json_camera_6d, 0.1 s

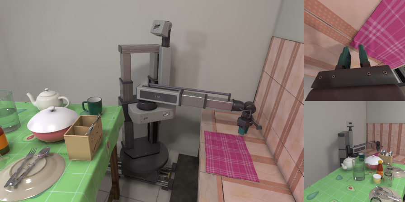R 615 209 1226, -3 91 42, -85 20 -49, 24. Base. Camera 729, 3 -91 -41
{"arm": {"position": [0.615, 0.209, 1.226], "rotation": [0.532, 0.366, -0.764, -0.847, 0.198, -0.494], "gripper": 0.024}, "base": [0.000, 0.000, 0.000]}

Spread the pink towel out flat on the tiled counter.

{"arm": {"position": [0.616, 0.182, 1.214], "rotation": [0.532, 0.366, -0.764, -0.846, 0.199, -0.494], "gripper": 0.024}, "base": [0.000, 0.000, 0.000]}
